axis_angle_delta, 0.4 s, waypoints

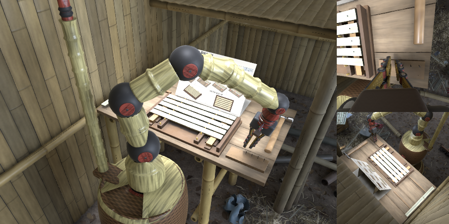R 415 -307 851, 10 26 -96, 0 -97 -26, 11. Base. Camera -522 -485 1713, 66 44 -61, 54 -84 -2

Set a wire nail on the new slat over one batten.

position: -1.2 0.0 -2.5; rotation: -0.98 -0.05 -0.18 0.5
base: 0.0 0.0 0.0
